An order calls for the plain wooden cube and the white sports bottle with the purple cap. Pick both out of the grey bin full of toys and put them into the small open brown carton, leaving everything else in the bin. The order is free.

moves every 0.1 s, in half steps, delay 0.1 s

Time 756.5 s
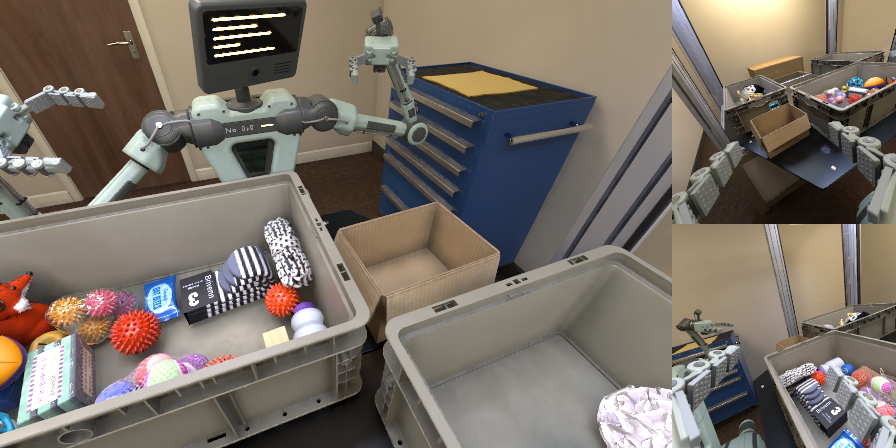C538 R405541361600507499497542410116e339619385 L527542438495529404400499505116e567600509

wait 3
L498500496500502503500
L498498493e504500493
L496498492500504503500e506500484
L495498491501506506500e504502485
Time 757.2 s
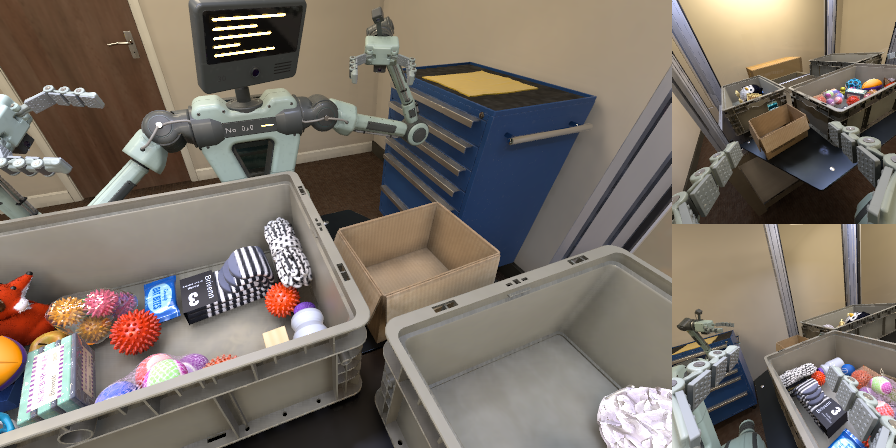C538 R405541361600507499496542410116e339619385 L527542437494529405400498506116e567600508

L495498488501506506500e504500485
L491498485501506506500e506500484
L490498484501506508500e505500481
L490496481501508508500e506500477
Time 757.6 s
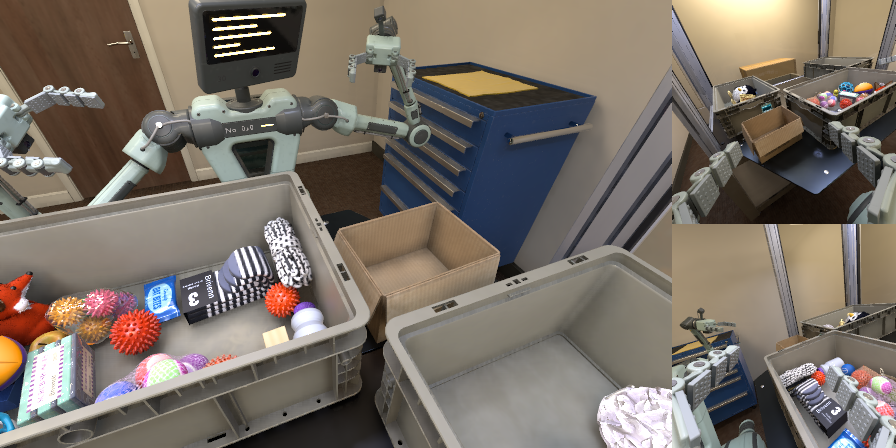C538 R405541361600507499496542410116e339619385 L525541434489529405401494510116e568600505

L487496479501510508500e507498472
L485496477502510507500e509494471
L483496476504510508500e509492471
L480494473504510508500e510492469
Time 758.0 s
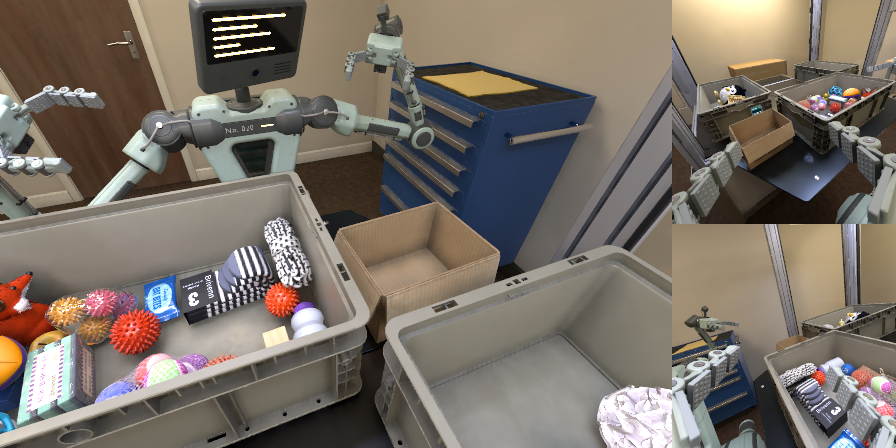C538 R405541361600507499496542410116e339619385 L522540429479530407402487518116e570599499

L479494472504510508500e510492466
L476494473504512508500e508490465
L474496471505512507500e508488465
L471496469506510508500e509486464
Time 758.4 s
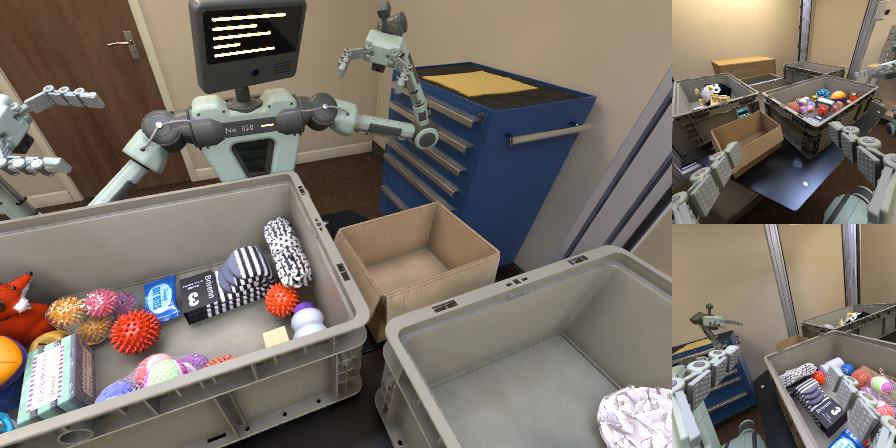C538 R405541361600507499496542410116e339619385 L517539423469532410405480525116e572596492

L470496470506510508500e507482467
L469496472506510505500e505476468
L467496471507510504500e506474464
L469498469509508502500e506472464
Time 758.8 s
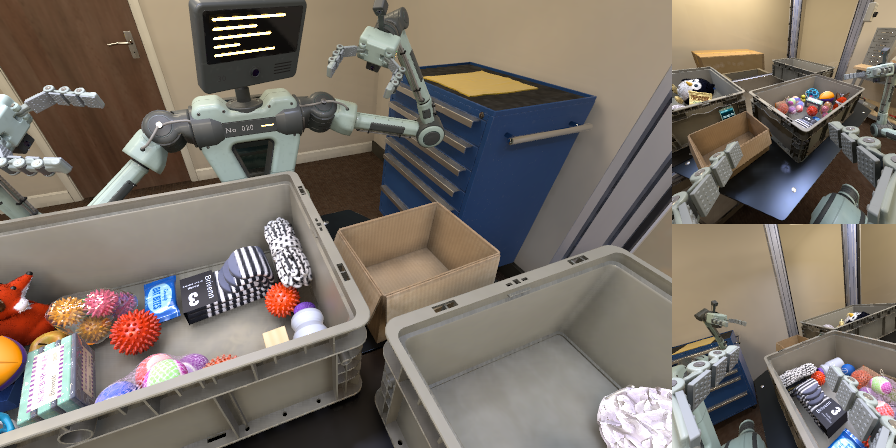C538 R405541361600507499496542409116e339619385 L511539417462535414408475530116e574591486

L469500469509508502500e504470467
L467502471510506503500e504472470
L469504472510504503500e502468476
L470504473510504500500e502466481
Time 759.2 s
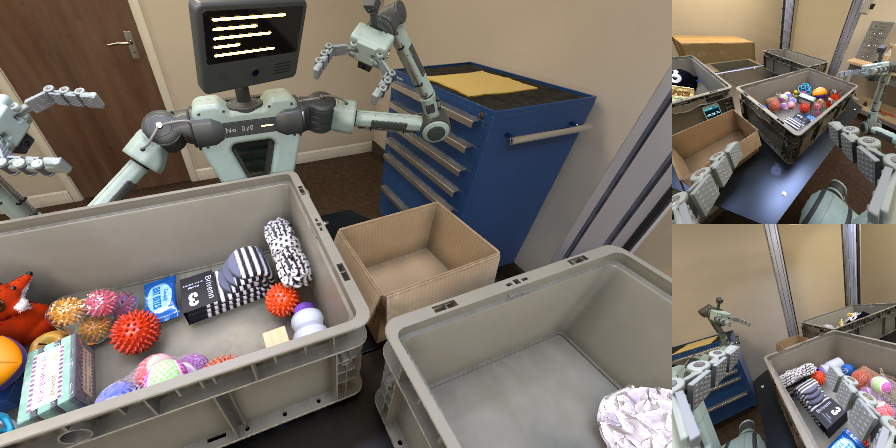C538 R405541361600507499496542410116e339619385 L503539409456542420411470533116e575583479

L473506473508502499500e500464482
L475506474508500499500e501464486
Re500500500 L478508477510500498500e499464492
L482510478510498498500e498462496
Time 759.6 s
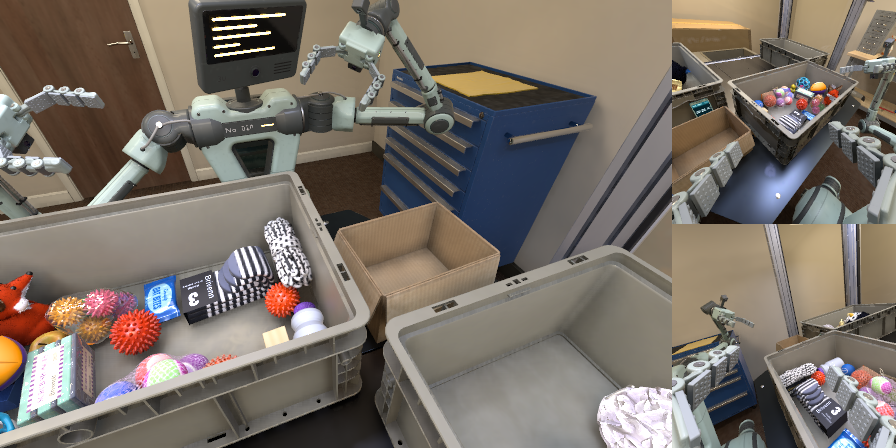C538 R405541361600507499496542410116e339619385 L498540403456548424411468532116e575575474

L485510477508496499500e497464497
L489510478508496499500e497468497
L491510480508496499500e497468500
L494510482507496498500e496468505
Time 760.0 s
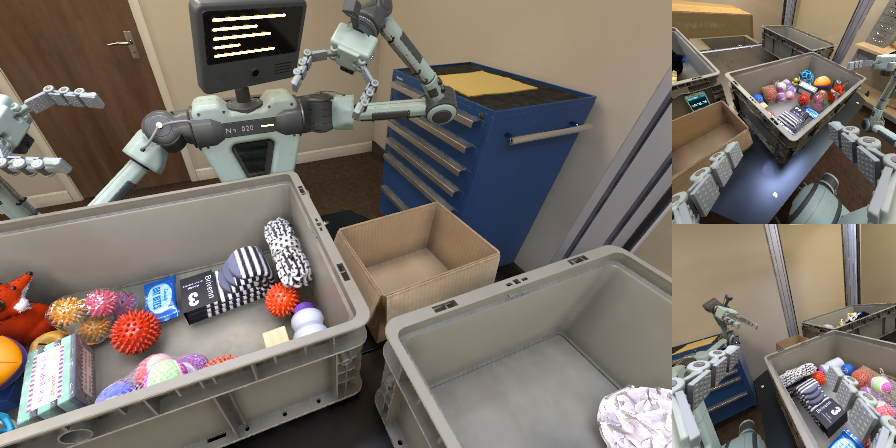C538 R405541361600507499496542410116e339619385 L495542398459554427409467527116e575567473

L497512485507494498500e496472505
L500510484507494498500e497476503
L499508486504496498500e496476507
L499508489504496498500e496480505
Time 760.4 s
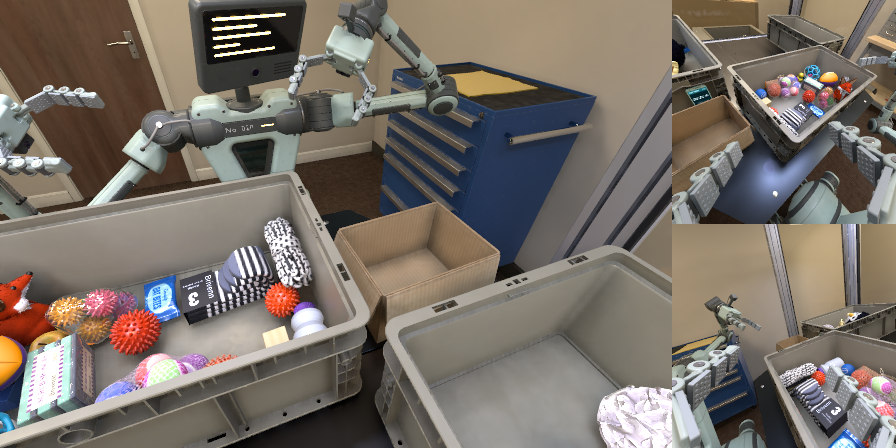C538 R405541361600507499497542410116e339619385 L494545394463560429408468521116e574561473

L502506491504494498500e497482503
L504506493504494498500e497484503
L502506494e496488502
L502504494501498498500e499494502
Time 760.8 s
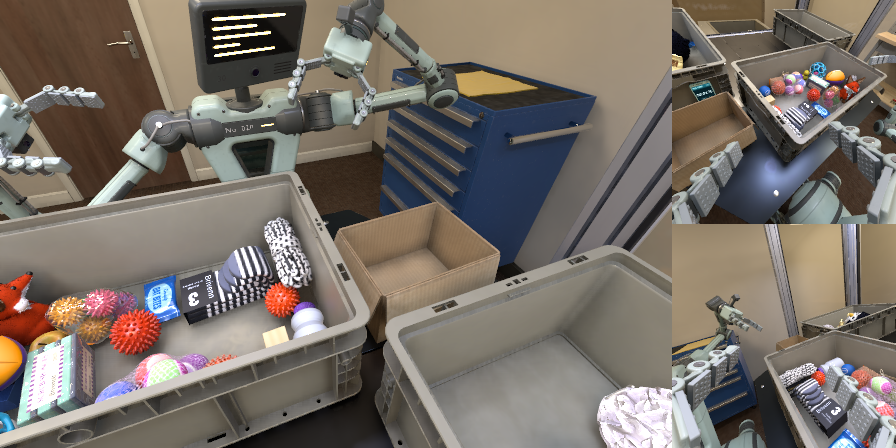C538 R405541361600507499497542410116e339618385 L494546392466562429407468517116e573557474

Le499494502
hold
L500500500
hold
hold
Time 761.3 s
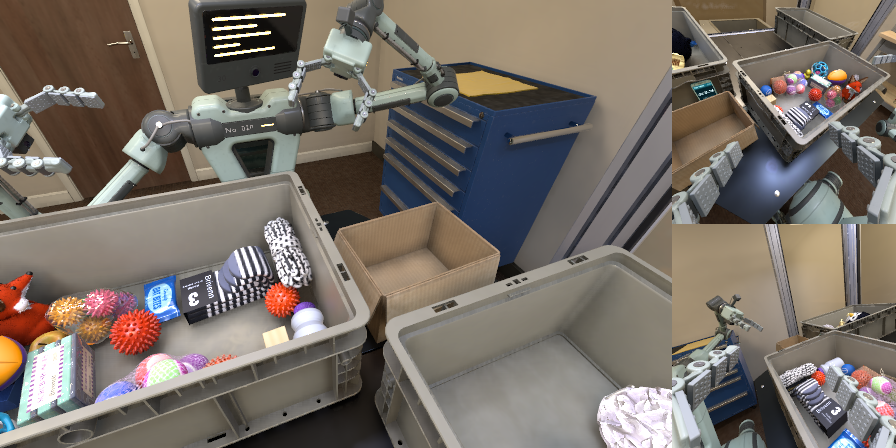C538 R405541361600507499497542410116e339619385 L494547391467563429406469516116e573555474

L492504478503496500500
L483508455504494498500
L472514430508488494500
L463518415513482490500
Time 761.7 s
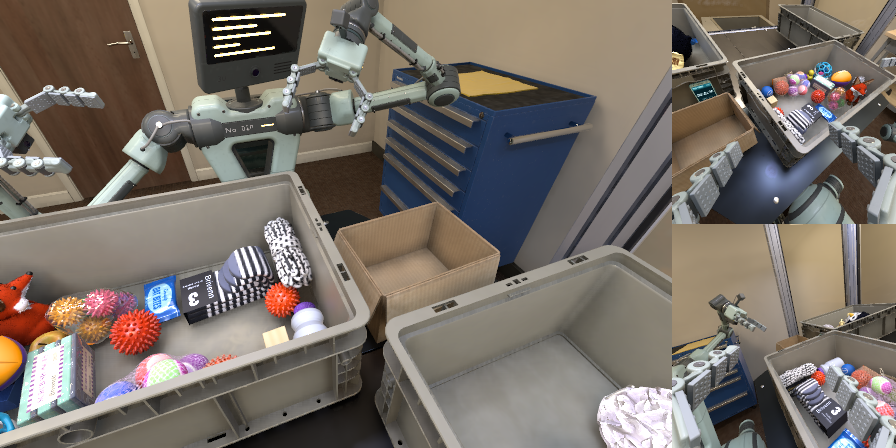C538 R405541361600507499496542410116e339619385 L492548384470565430406469512116e572553469

L453520409515478489500
L448524408516476487486e430438393
L449528411516474487500
L447532413516472487470
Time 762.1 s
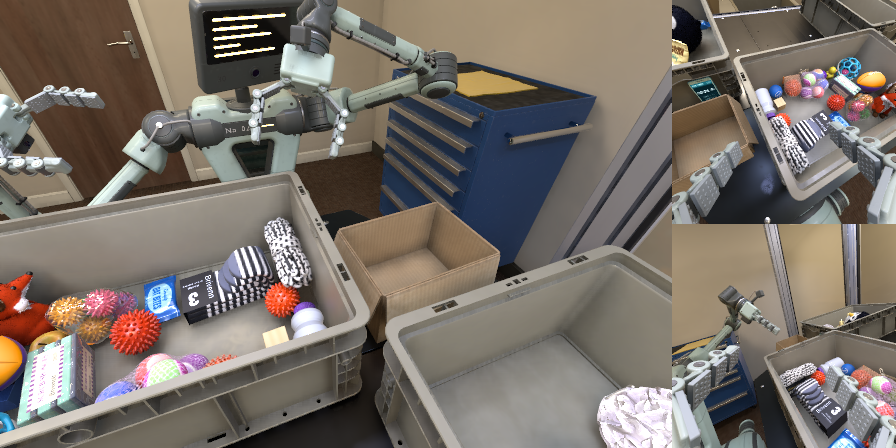C538 R405541361600507499496542410116e339618385 L482553364488576436403478492116e560542444

L453540412517472486500
L462548414517474486463
L472558417516474487500
L480570421516474487475
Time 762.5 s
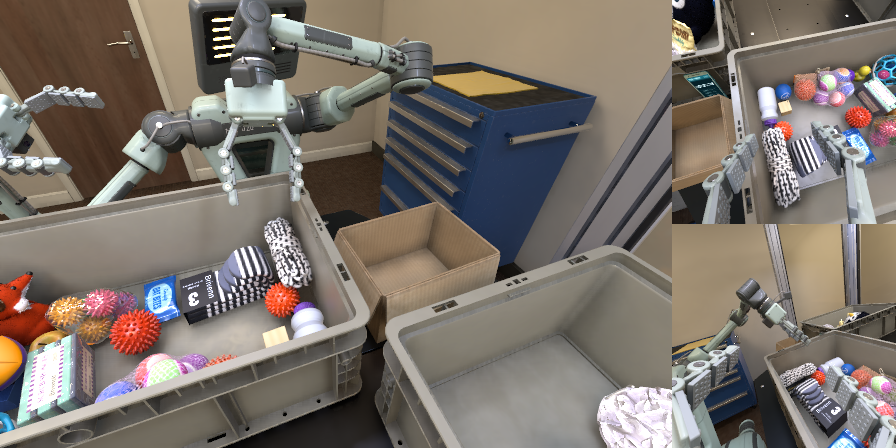C538 R405541361600507499496542410116e339618385 L472563345509584447405491470071e539533423

L489578426515478489500
L495584434510480490484
L501586442506486492500
L502584450503494497500
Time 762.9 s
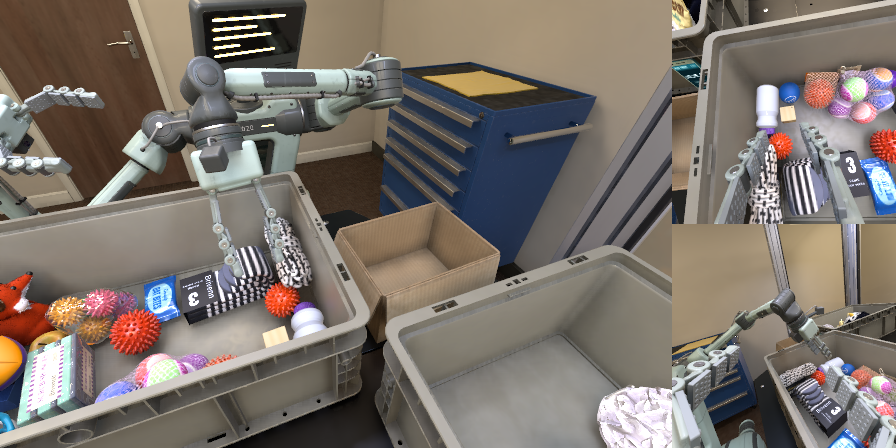C538 R405541361600507499496542410116e339618385 L470580329524588460411503454047e522537409

L505568463500498500500
L505548478
L503524490
hold
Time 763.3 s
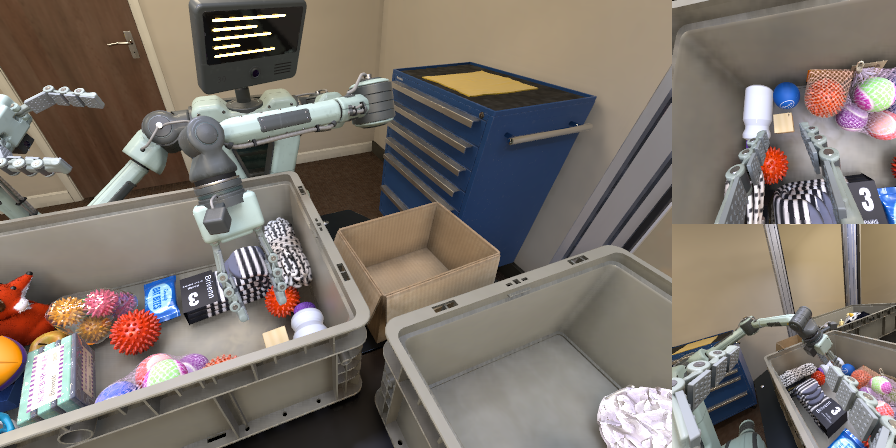C538 R405541361600507499496542410116e339619385 L471594322525589461412504452047e518545404

hold
hold
L504518495
L506536492
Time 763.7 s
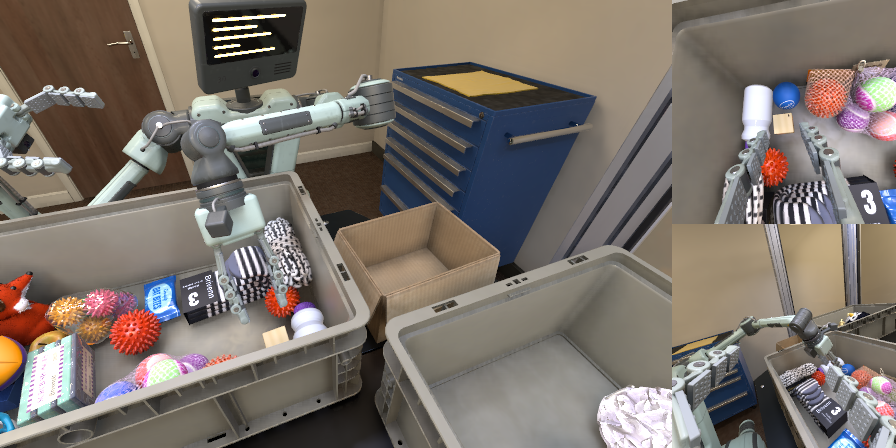C538 R405541361600507499497542410116e339619385 L471594322525588461412504453047e518546404

L509548489
L509548489
L508542491
L507536495502498501460
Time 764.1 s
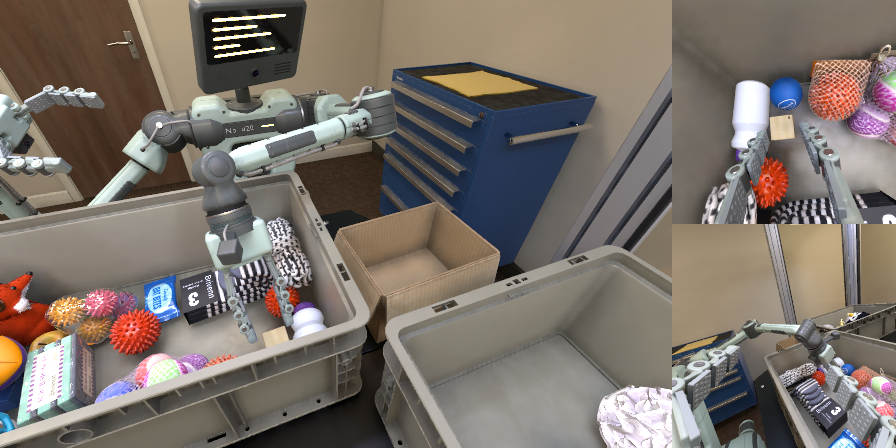C538 R405541361600507499496542410116e339619385 L473604320525588461412504453047e519550403

L504530495502498501460
L504526495500500500460
L503516497
hold
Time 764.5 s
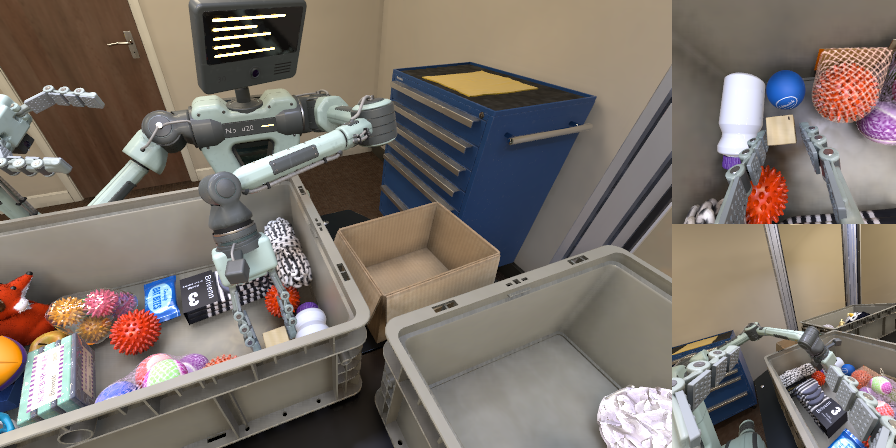C538 R405541361600507499496542410116e339619385 L474611319525589461412504452046e519554402

L500500500500500500460
L500500500500500500490
L500500500500500500490
L500500500500500500490
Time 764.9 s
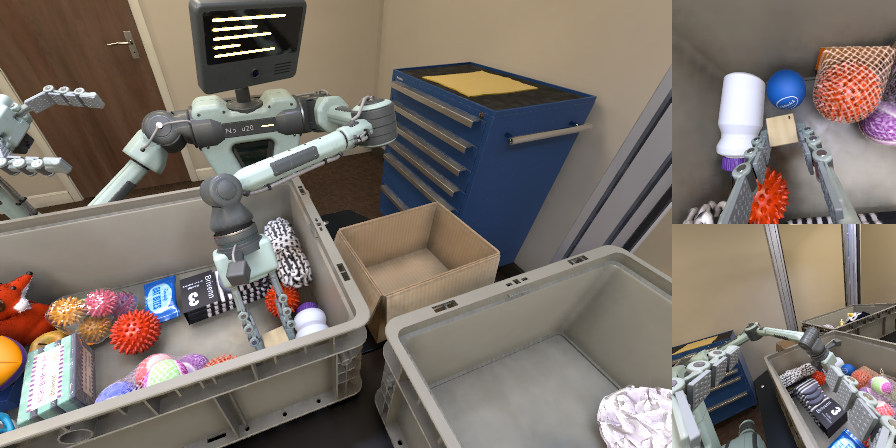C538 R405541361600507499497542410116e339619385 L474611319525589461412504452037e519554402

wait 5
L493486502
L487468503
L483450504
L484436507
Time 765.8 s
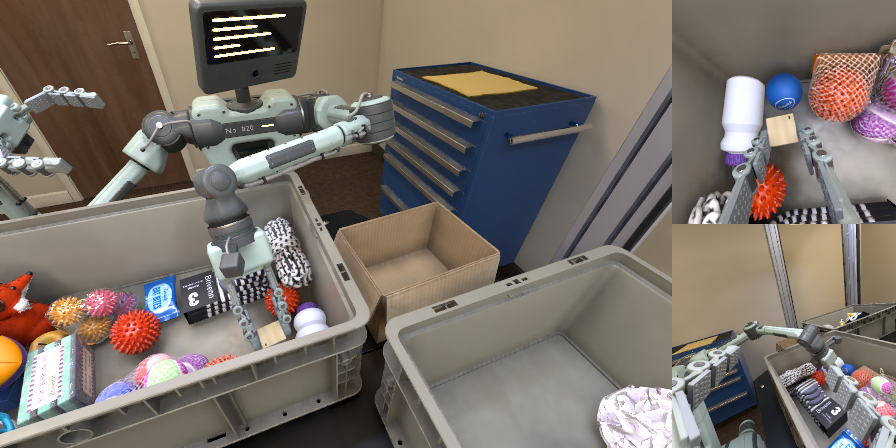C538 R405541361600507499497542410116e339619385 L472606319525589461412504452036e518553402

L494420511
L507410511
L517406511e502450520
L523408513
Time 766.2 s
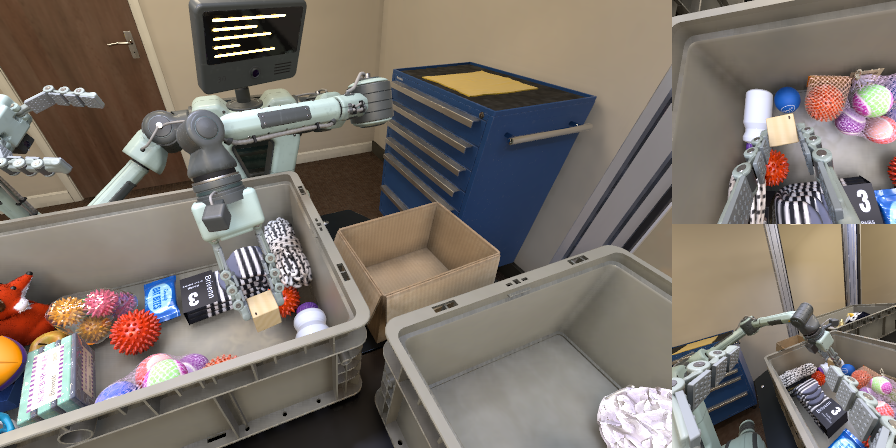C538 R405541361600507499497542410116e339619385 L472588321525589461412504452036e517545404

L527408517500498500500
L534412518500494500500
L540422520500492500500
L543434520500492500500
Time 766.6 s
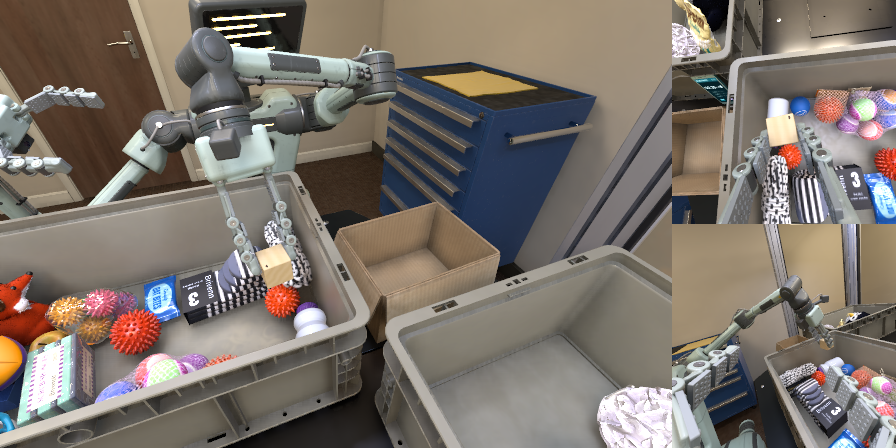C538 R405541361600507499497542410116e339619385 L479568325526589462414503450036e518535409

L537452518500492500500
L528470513
L518488507
L506496502500498500500
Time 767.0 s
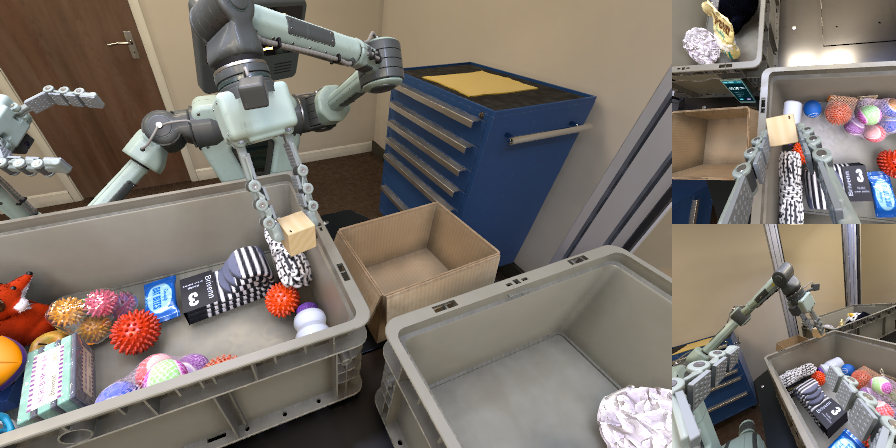C538 R405541361600507499497542410116e339619385 L486559329527589463416503446036e522530413

hold
hold
L519492508498496499500
L543486520498494499500
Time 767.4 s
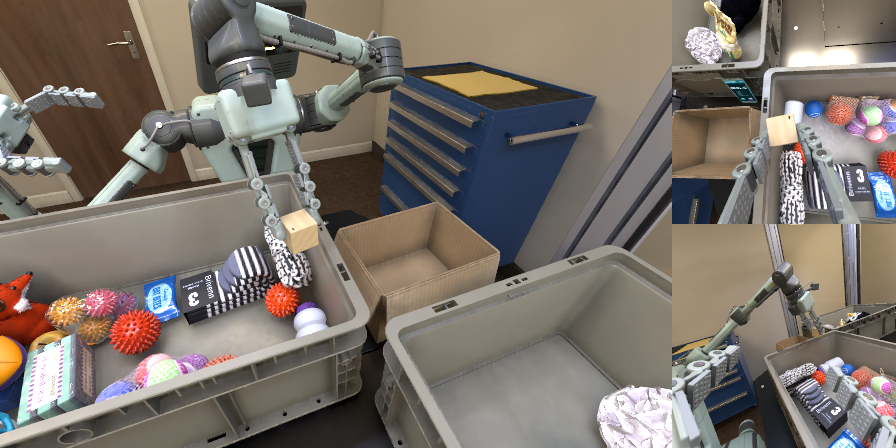C538 R405541361600507499497542410116e339619385 L487559329528589463416503445036e522530414

L570490532499490502500
L588500538500486503500
L595518539502484501500
L595534539502484501500
